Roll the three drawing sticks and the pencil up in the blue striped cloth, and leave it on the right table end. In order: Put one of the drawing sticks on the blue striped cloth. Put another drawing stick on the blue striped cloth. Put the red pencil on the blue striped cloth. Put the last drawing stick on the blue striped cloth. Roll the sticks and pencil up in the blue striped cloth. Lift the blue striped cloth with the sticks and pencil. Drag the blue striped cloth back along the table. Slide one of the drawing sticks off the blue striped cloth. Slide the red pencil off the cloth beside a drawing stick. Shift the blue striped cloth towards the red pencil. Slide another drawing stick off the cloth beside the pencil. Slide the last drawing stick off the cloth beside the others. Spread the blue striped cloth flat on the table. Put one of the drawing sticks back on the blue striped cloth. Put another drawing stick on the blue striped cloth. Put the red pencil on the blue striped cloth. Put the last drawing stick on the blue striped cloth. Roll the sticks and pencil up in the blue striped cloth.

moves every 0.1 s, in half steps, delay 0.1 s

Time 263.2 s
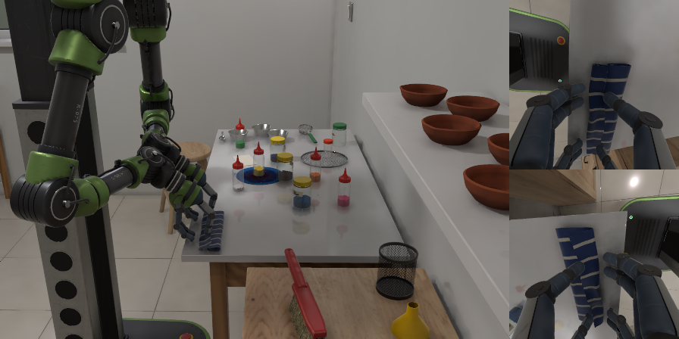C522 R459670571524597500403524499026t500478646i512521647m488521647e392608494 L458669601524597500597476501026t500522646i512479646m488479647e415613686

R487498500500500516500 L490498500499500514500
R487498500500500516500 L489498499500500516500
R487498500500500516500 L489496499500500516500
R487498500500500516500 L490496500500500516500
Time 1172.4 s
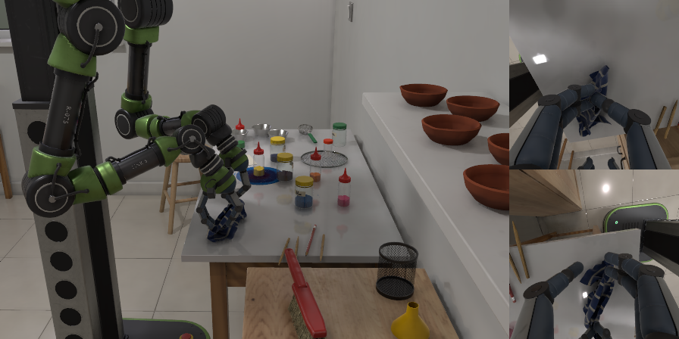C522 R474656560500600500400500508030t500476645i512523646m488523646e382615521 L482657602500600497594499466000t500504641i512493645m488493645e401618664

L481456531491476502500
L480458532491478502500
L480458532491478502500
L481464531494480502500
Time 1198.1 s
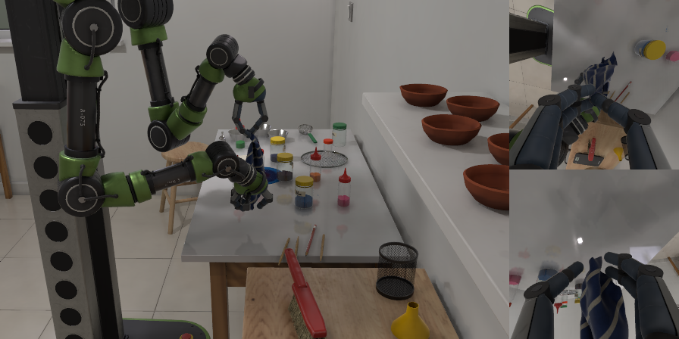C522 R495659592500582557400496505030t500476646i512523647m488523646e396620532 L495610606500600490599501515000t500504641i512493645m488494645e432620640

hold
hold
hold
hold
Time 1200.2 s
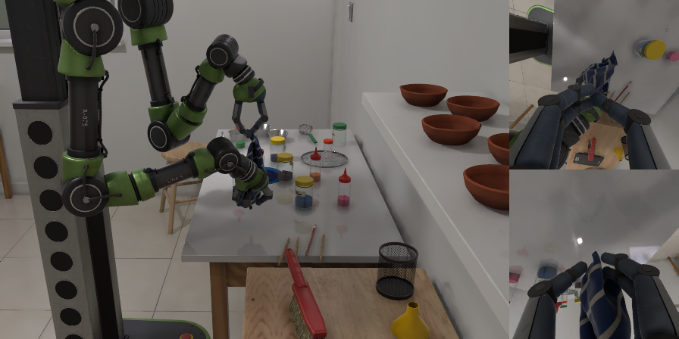C522 R495658594500582557400496505019t500482644i512518646m488518646e398620532 L495610606500600490599501515000t500504641i512493645m488494645e432620640

Rt500518492i500485495m500485494
Rt500514493i500487495m500487495
Rt500509496i500491497m500491497
hold
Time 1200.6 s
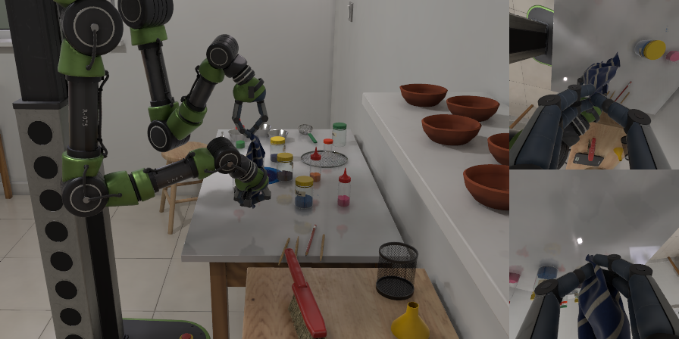C522 R495658594500582557400496505000t500495639i512507642m488507643e398620532 L495610606500600490599501515000t500504641i512493645m488494645e432620640

Rt500510496m500491497
Ri500491496m500490496
Rt500511495i500490496
hold
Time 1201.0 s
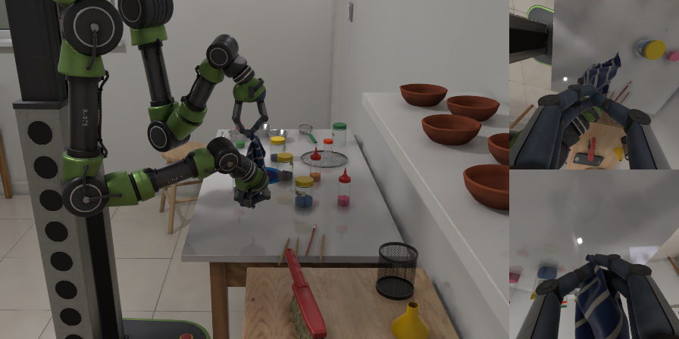C522 R495658594500582557400496505000t500495640i512507643m488507643e398620532 L495610606500600490599501515000t500504641i512493645m488494645e432620640

hold
Rt500512495m500489496
hold
Rt500512494i500489495
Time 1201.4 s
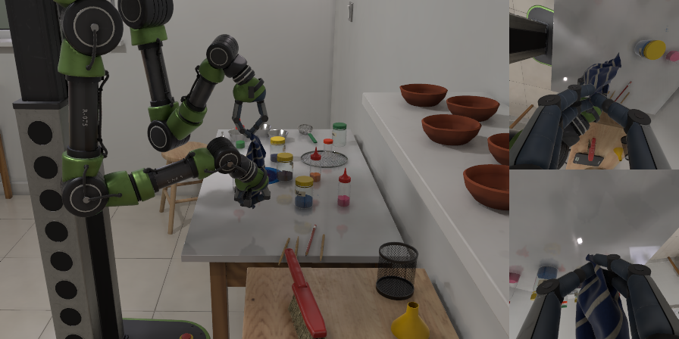C522 R495658594500582557400496505000t500496641i512507644m488507644e398620532 L495610606500600490599501515000t500504641i512493645m488494645e432620640

Rt500513494i500488495m500488495
hold
Rm500487495
Rt500513493i500487494m500487494
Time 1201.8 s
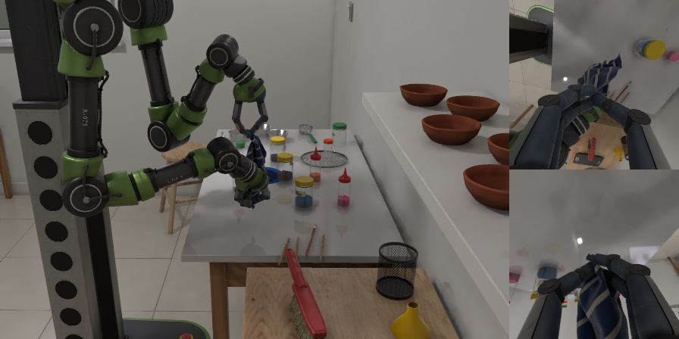C522 R495658594500582557400496505000t500496641i512507644m488508645e398620532 L495610606500600490599501515000t500504641i512493645m488494645e432620640

Rm500486494
hold
hold
hold
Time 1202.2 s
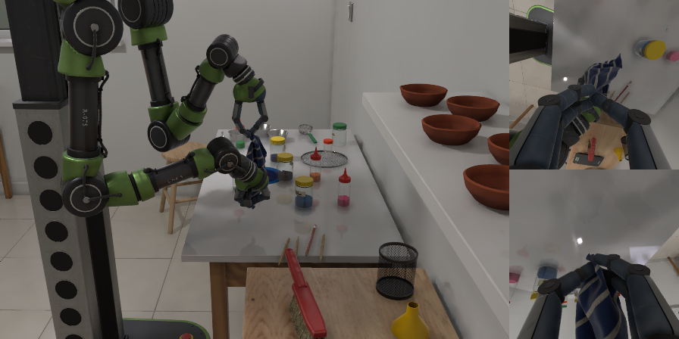C522 R495658594500582557400496505000t500496642i512507644m488507645e398620532 L495610606500600490599501515000t500504641i512493645m488494645e432620640

Rt500514492
hold
hold
hold
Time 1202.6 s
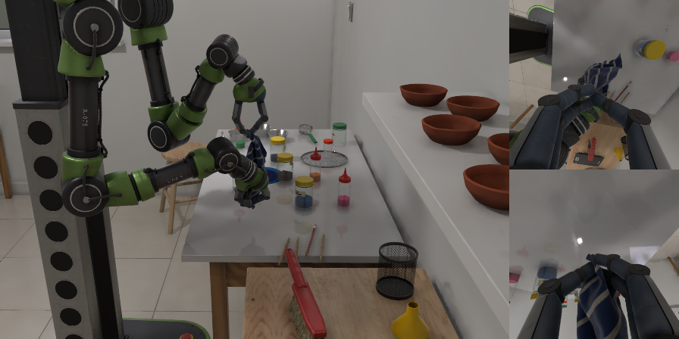C522 R495658594500582557400496505000t500496642i512507644m488507645e398620532 L495610606500600490599501515000t500504641i512493645m488494645e432620640

hold
R501500502 L497502500
R503500500 L496504501500502500500
R506502501497500500500 L493508501500504500500
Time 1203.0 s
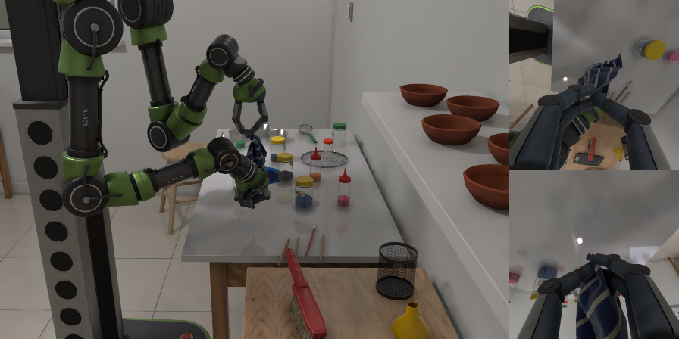C522 R496658595500582557400496505000t500496642i512507644m488507645e398620532 L495610606500600490599501515000t500504641i512493645m488494645e432620640

R509504498 L488512502
R512506498497500500500 L486518501498506501500
R515508496497500500500 L484522503500506503500
R517508496494500499500 L481526502501508502500
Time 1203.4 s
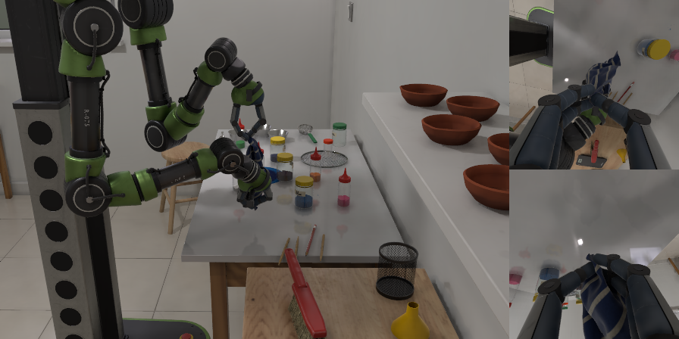C522 R497659594500583556400496505000t500496642i512507644m488507645e400620533 L493612606499599490599502512000t500504641i512493645m488494645e429621642

R522508495494498499500 L480530504501508502500
R525510495492498499500 L477536503501510502500
R525512493492500499500 L474540503500510503500
R525514490492500499500 L471544503501510502500
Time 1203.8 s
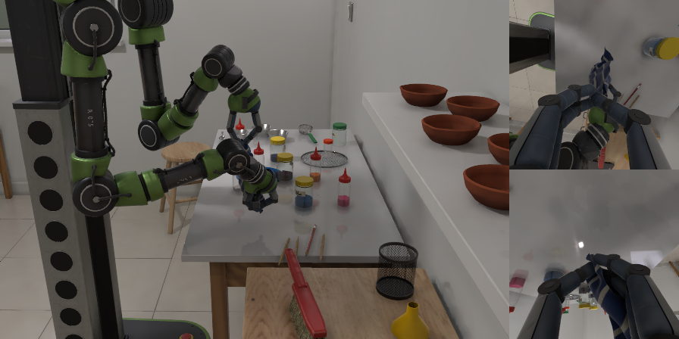C522 R502661593499585552400496505000t500496642i512507644m488507645e403621534 L490618607498600491600503506000t500504641i512493645m488494645e423621646

R524514485489500499500 L470546501500510500500
R523514481489500499500 L468546503502510499500
R522512477486500499500 L468546503502510499500
R520512474487500500500 L468546503502508499500
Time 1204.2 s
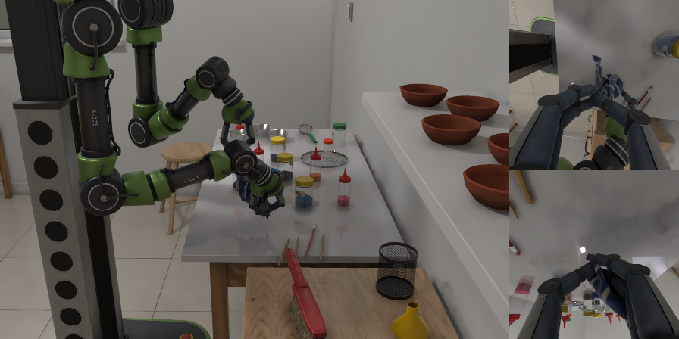C522 R506663590500588547400497505000t500496642i512507644m488507645e407621536 L485626607497600492600503500000t500504641i512493645m488494645e414621652

R518512472486500499500 L470548501502508499500
R514510473486500499500 L470548501502508499500
R508510472484498500500 L468550503502508499500
R503506475484498500500 L470550504502508499500
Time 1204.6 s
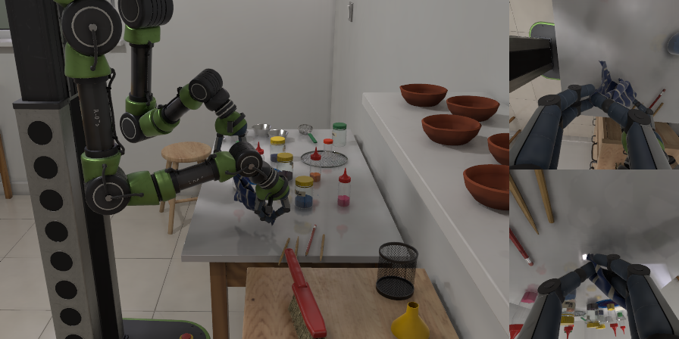C522 R509666585500592540400498505000t500496642i512507644m488507645e410621537 L480635608497600493600503495000t500504641i512493645m488494645e406620660

R497504477486496499500 L473550504503510497500
R491504479486496499500 L475550505503510497500
R485504479486496499500 L474548503503510497500
R484504480486496499500 L474550503503510497500
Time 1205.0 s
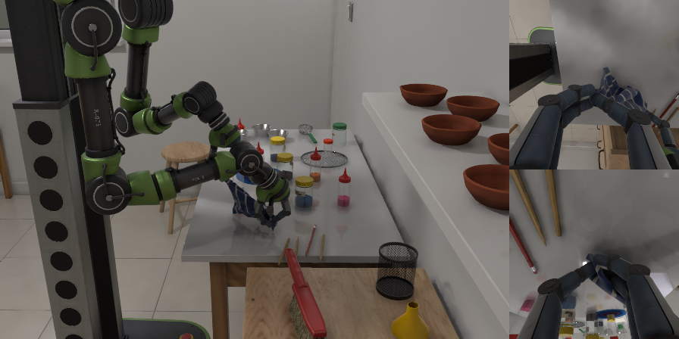C522 R509667581499595532400498503000t500496642i512507644m488507645e410621537 L475644608498600495599502490000t500504641i512493645m488494645e400617667

R482504478486494499500 L474550506505510496500
R482504478487494497500 L474552506505510496500
R484504480486494496500 L475552505503510497500
R482502484487494497500i500487494 L480550504503510497500
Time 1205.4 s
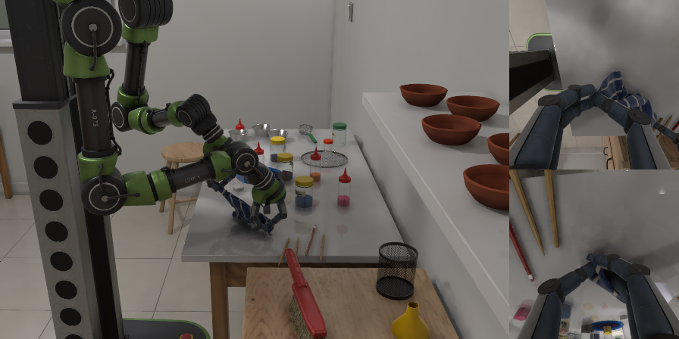C522 R506668577500597524400500500000t500496642i512507644m488507645e408621536 L471653609499600498599500484000t500504641i512493645m488494645e396615673

R483502486486494499500 L481548505502510499500
R483502488489494499500 L483544504502508499500
R486502489489494499500 L484540503500506500500
R486502489492494499500 L487536503500506500500
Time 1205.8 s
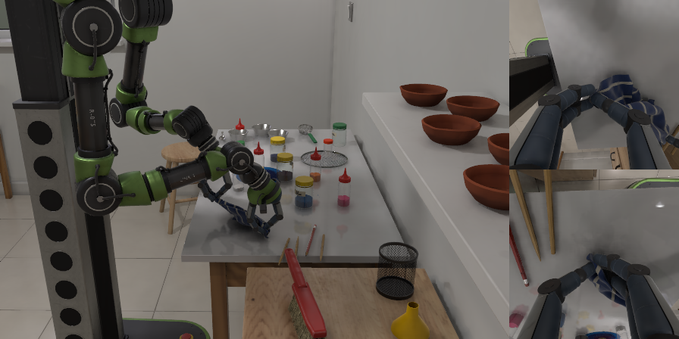C522 R503668575500599516400501496000t500496642i512507644m488507645e406621535 L468661610500600499598500478000t500504641i512493645m488494645e394612678

R487502490493494501500 L491530502
R488502492494496499500 L493526504499504498500
R491500495494496499500 L494520502
R493500495 L494514502500502500500
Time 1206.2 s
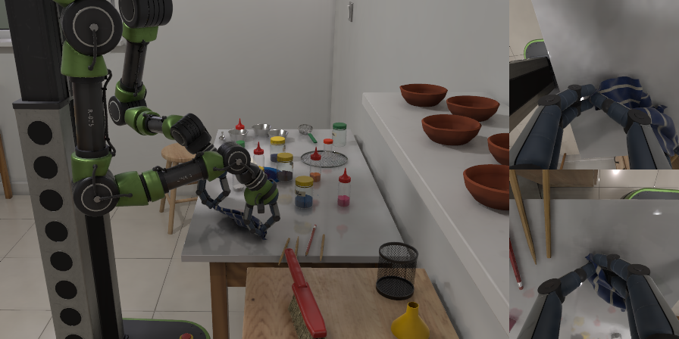C522 R501669573500599512400501493000t500496642i512507644m488507645e404621535 L467666610500600499597500476000t500504641i512493645m488494645e392611679

R495498497 L496510501500502500500
hold
hold
hold
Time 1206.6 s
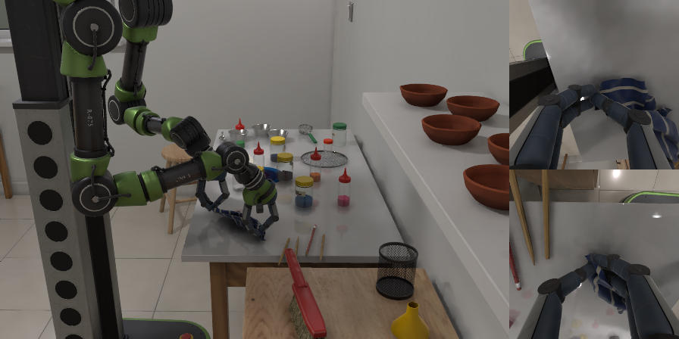C522 R501669572500599510400501492000t500496642i512507644m488507645e403621534 L466668611500600499597500475000t500504641i512493645m488494645e392611680

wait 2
R499494498 L501494502
R500488497500502500500 L503488503502498499500
R502476496 L507480505502494499500
R505466496500504500500 L511472507500492500500
R506456495498506501500 L516460507501488502500
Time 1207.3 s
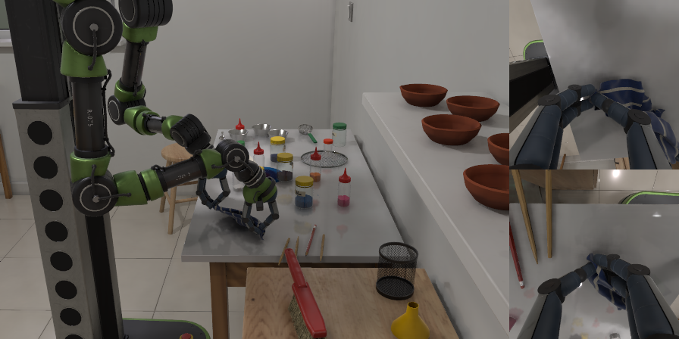C522 R501666572500599510400501493000t500496642i512507644m488507645e403621534 L467666611501600499597499476000t500504641i512493645m488494645e392611680

R508450494498508501500 L520448509501486502500
R508444491500508500500 L523442509501486502500
R507442489501510502500 L524440511501486502500
R504440489501510502500 L524440511503486503500
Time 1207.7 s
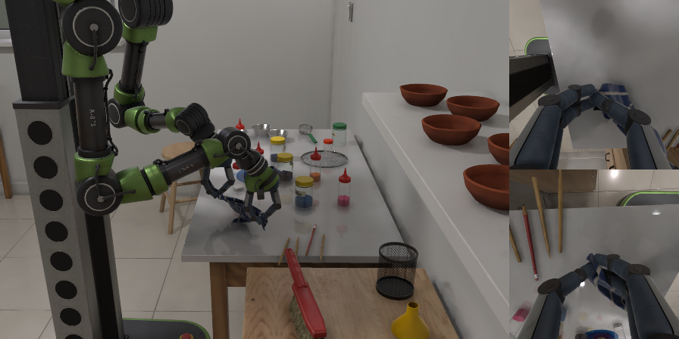C522 R502658571500599510400501498000t500496642i512507644m488507645e406621535 L471657613500600499599500484000t500504641i512493645m488494645e392612676

R502440490501508502500 L523440509503488503500
R502442490501508502500 L523440509501488504500
R502442490501508502500 L523442509502490506500
R505442491503508500500 L525444508502490506500
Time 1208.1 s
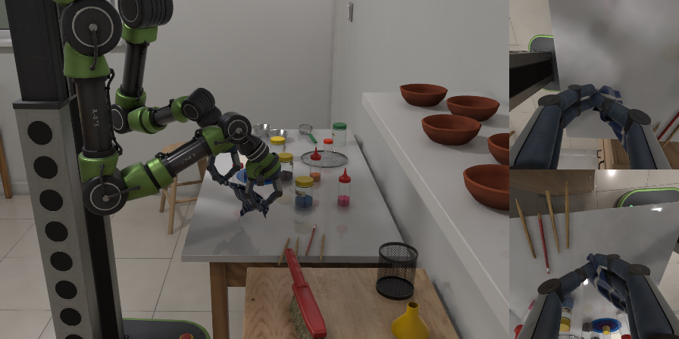C522 R503647569500599511400500503000t500496642i512507644m488507645e409621536 L475647615498600500600502492000t500504641i512493645m488494645e395615670

R505442491503508500500 L526446507502490506500
R504450492504508502500 L521452506501490504500
R504458492 L518458506501492504500
R502468496501504502500 L511468504501494502500
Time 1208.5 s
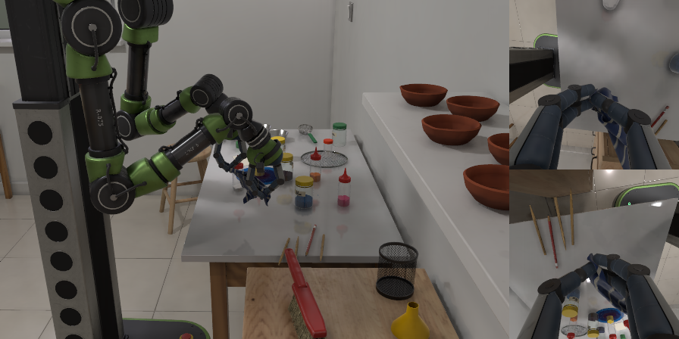C522 R504638568500599513400499508000t500496642i512507644m488507645e413621538 L480638616494600500600506498000t500504641i512493645m488494645e401618662

R500478497 L508478504501496502500
L503486503
R499494498
hold
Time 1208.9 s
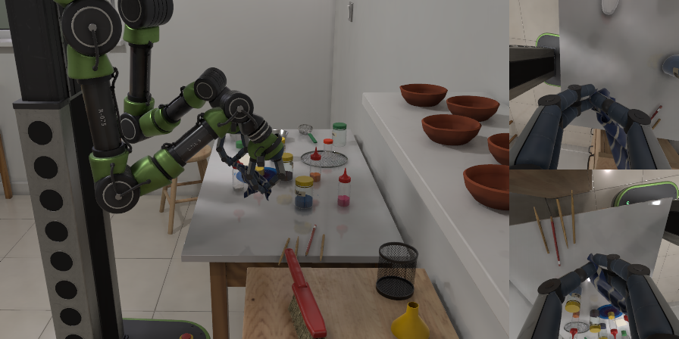C522 R505635567500599513400499509000t500496642i512507644m488507645e415621539 L481634617493600500600507500000t500504641i512493645m488494645e405619658

Lm500513494
hold
hold
hold
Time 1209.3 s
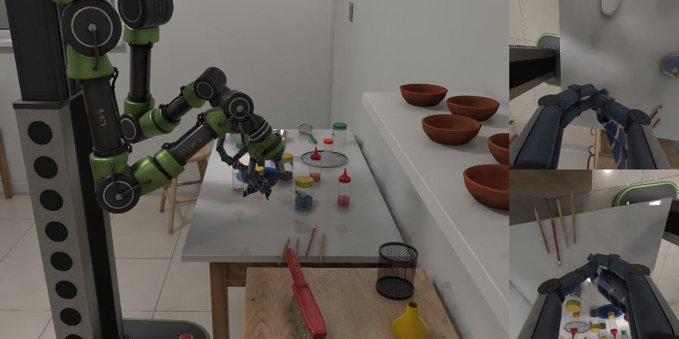C522 R505634567500599513400499509000t500496642i512507644m488507645e416621539 L481634617493600500600507500000t500504641i512493645m488494645e405620658

hold
hold
hold
hold
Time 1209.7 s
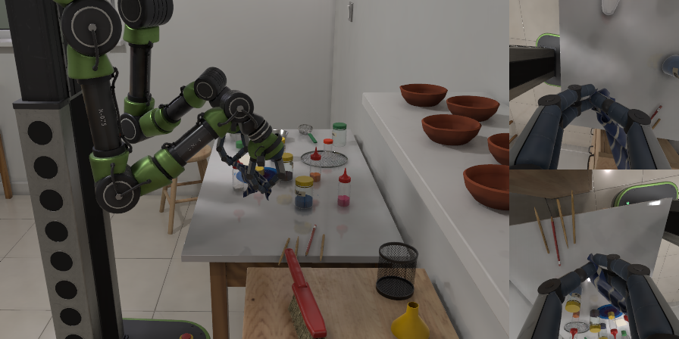C522 R505634567500599513400499509000t500496642i512507644m488507645e416621539 L481634617493600500600507500000t500504641i512493645m488494645e405620658

hold
R496504498 L496506498500498500500
R492512496 L493514498
R488524495500498500500 L488526495500496497500
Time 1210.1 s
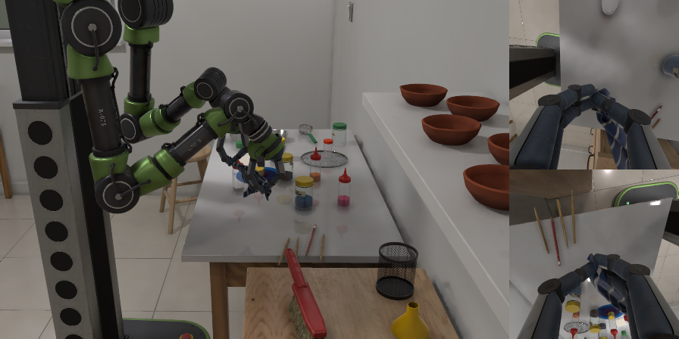C522 R504635567500599513400499509000t500496642i512507644m488507645e416621539 L481635616493600500600507501000t500504641i512493645m488494645e405620658

R482532494502496499500 L484534493501494494500
R479538494502494499500 L481540492499494493500
R477542493 L481544490499494493500
R477542493500494500500 L481544492499494493500
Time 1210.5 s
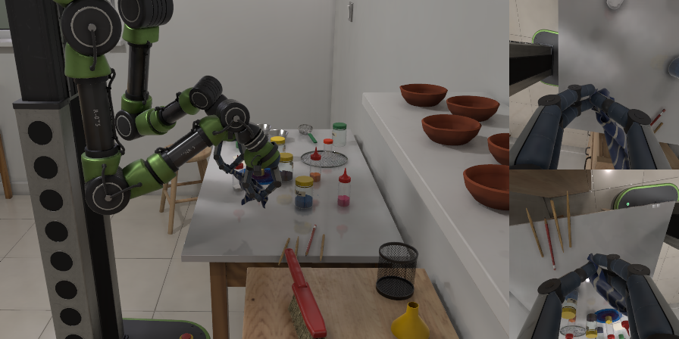C522 R502641566500599514400499507000t500496642i512507644m488507645e410621537 L479641615496600500600504504000t500504641i512493645m488494645e402618662

R477540493 L482544491501494494500
R481534492500496500500 L485536494499494496500
R486524496 L489526496
R492514496502498499500 L493514498500498497500
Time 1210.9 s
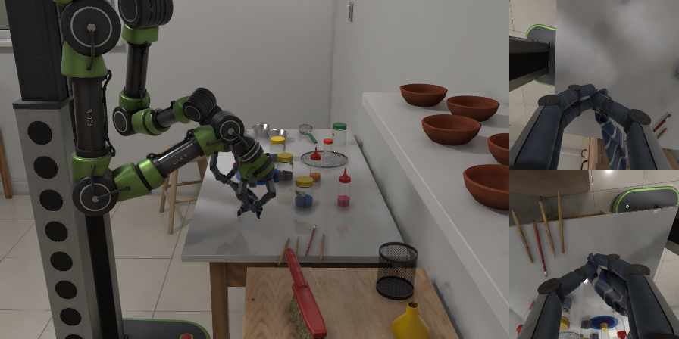C522 R498647565499599514400499504000t500496642i512507644m488507645e404621535 L476648614499600500600501507000t500504641i512493645m488494645e399617668

hold
hold
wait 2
R503500503 L503502503
R505504506 L506504508
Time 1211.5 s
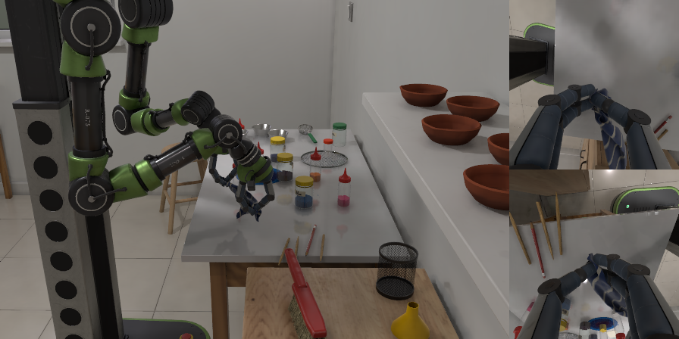C522 R498649565500599514400499503000t500496642i512507644m488507645e402621535 L476649613500600500600500508000t500504641i512493645m488494645e398616669

R512508511 L514508511500498500500
R516510513 L523510515
R522514518499500498500 L532514520499496498500
R528520521 L539516525
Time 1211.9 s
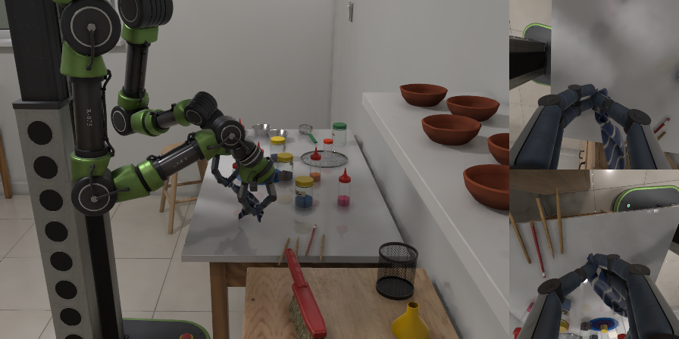C522 R499650567500599514400499503000t500496642i512507644m488507645e404621535 L478650615500600500600500508000t500504641i512493645m488494645e397616668

R529524526 L543518527500496500500
R529526526 L544522526500496500500
R526528525 L542526525
R525530524 L537532526
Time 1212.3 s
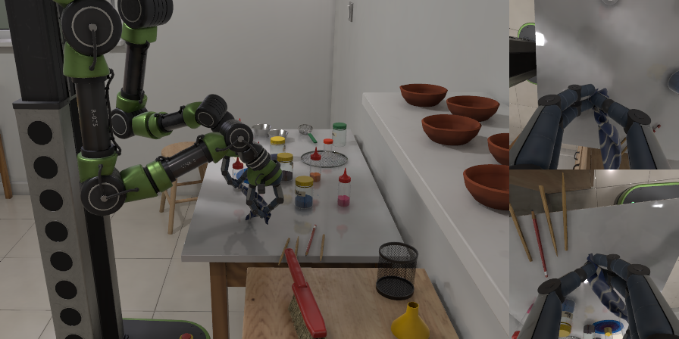C522 R504654571500599513400499503000t500496642i512507644m488507645e408621536 L486654620500600500599500511000t500504641i512493645m488494645e397617662

R523532522 L536534525502496499500
R522534521500502500500 L534536526
R519534520 L535536523
R519534520500504500500 L533536525499498498500
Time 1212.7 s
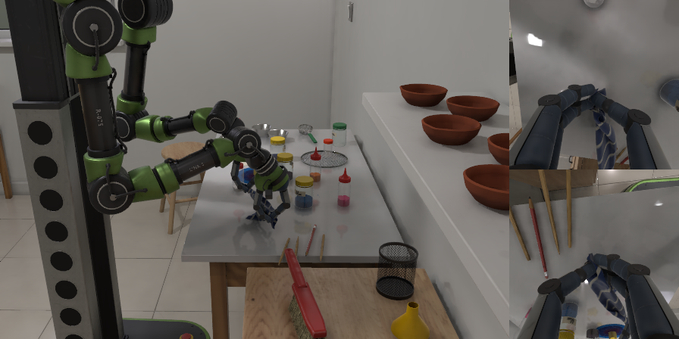C522 R509660575500599513400499504000t500496642i512507644m488507645e413621538 L493660624500600500599500513000t500504641i512493645m488494645e398618658

R517530517 L529532520499496498500
R514526514 L524528517
R508518509 L516522510
R505512506 L509516508
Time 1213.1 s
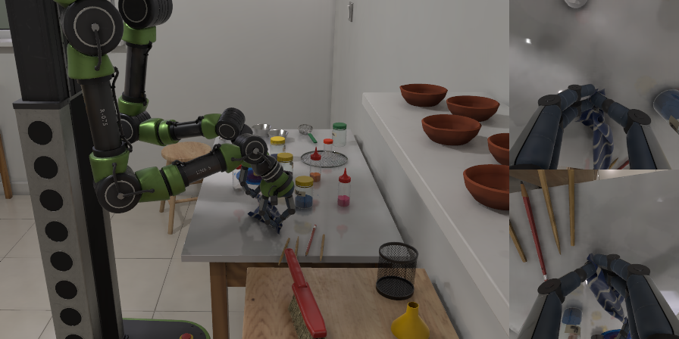C522 R513666578500599513400499505000t500496642i512507644m488507645e416621539 L498666628500600499599500514000t500504641i512493645m488494645e400619655

R503504503502502499500 L505508503
hold
hold
L498498501
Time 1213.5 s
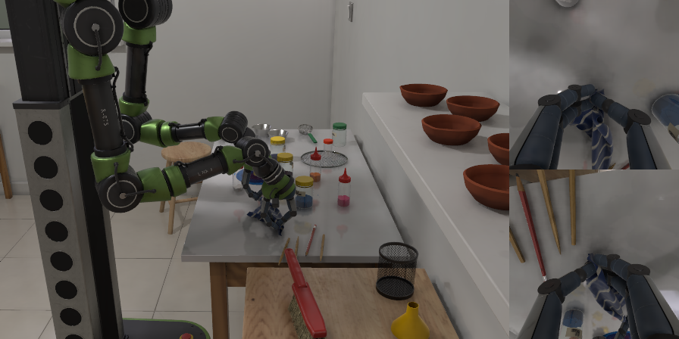C522 R513667579500599514400499506000t500496642i512507644m488507645e416621539 L500668629500600499599500514000t500504641i512493645m488494645e401619655

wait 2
Lt500493497i500507497m500507497
Lt500506502i500497500m500496500
Lt500515504i500489502m500488502
Lt500517504i500488502m500487502
hold
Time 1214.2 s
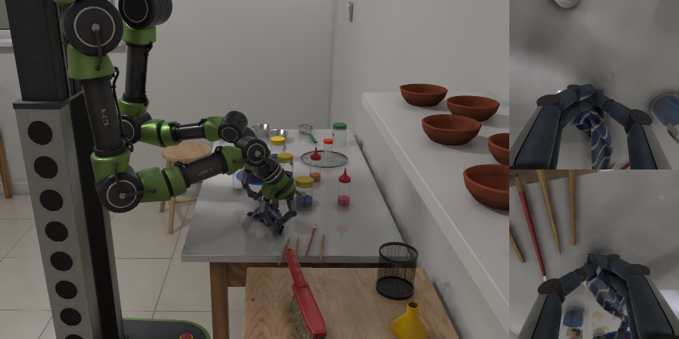C522 R513667579500599514400499506000t500496642i512507644m488507645e416621539 L500668629500600499599500514002t500509643i512490645m488490645e401619655

Lt500505501
Li500499500m500499500
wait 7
L497492500i500499500m500499500
L496486501t500502500i500498500m500498500
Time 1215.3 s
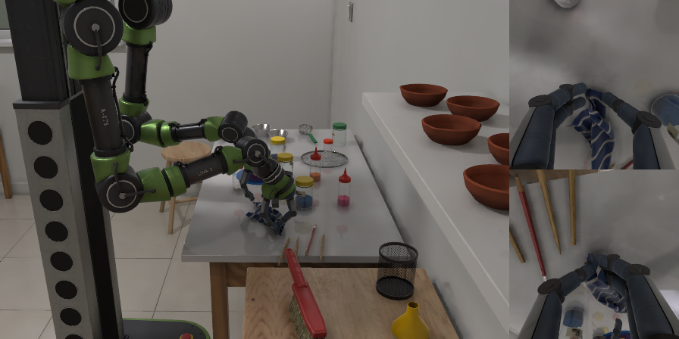C522 R513667579500599514400499506000t500496642i512507644m488507645e416621539 L500668629500600499599500514023t500521646i512481647m488481647e401619655

L494476502
L491470505t500504500i500496500m500496500
L488462502
L482460497t500503500i500496500m500496500
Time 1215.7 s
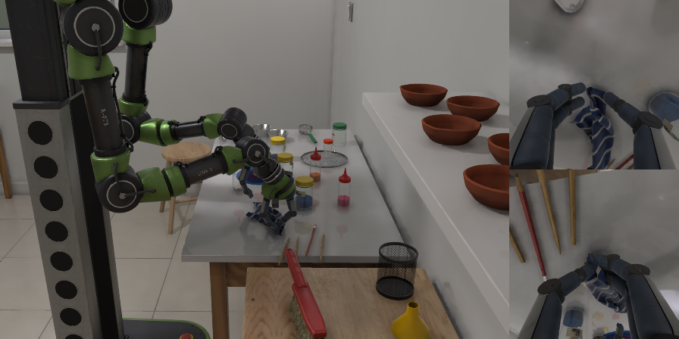C522 R513667579500599514400499506000t500496642i512507644m488507645e416621539 L499664629500600499599500514027t500523646i512479647m488479647e400619655

L471464487502502499500t500503500i500496500m500496500
L461472478502504499500t500503500i500496500m500496500
L455482470500506500500t500504500i500497500m500497500
L455488464500508500500t500504500i500497500m500497500
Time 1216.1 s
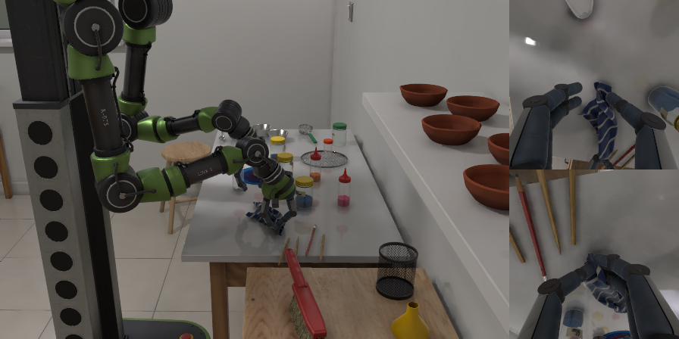C522 R513667579500599514400499506000t500496642i512507644m488507645e416621539 L495658628501600500599499513035t500527646i512474647m488474647e398618657

L460496460500508500500
L463504455500508500500i500498500m500498500
L467508457498508501500
L471508462498508501500
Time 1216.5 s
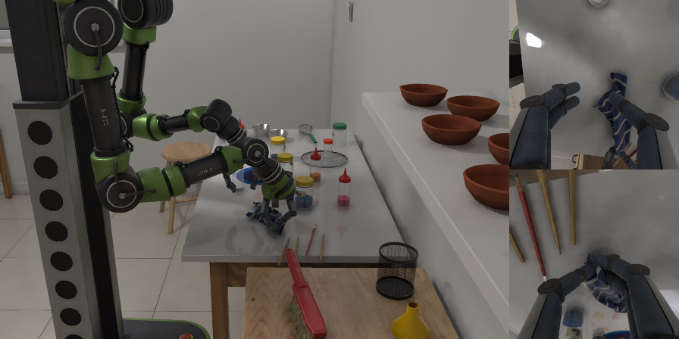C522 R513667579500599514400499506000t500496642i512507644m488507645e416621539 L488657621501600500600499509042t500530646i512471647m488471647e396617662

L477506472
L484504480500504500500
hold
hold
